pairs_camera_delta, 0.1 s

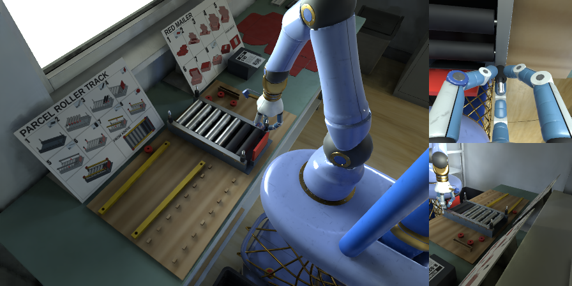R 188 -65 1075, 2 59 81, 87 -41 28, 12, tips 0 -13 145, 12 7 146, -13 8 146. Base. Camera 900, 0 -61 -79

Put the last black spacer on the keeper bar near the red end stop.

position x=+0 y=+0 z=+0 rotation rx=+0.0 ry=-0.1 rz=+0.0 grip=-12 thumb thumb_x=+0 thumb_y=+2 thumb_z=-1 index index_x=-2 index_y=-1 index_z=-1 middle middle_x=+3 middle_y=-1 middle_z=-1
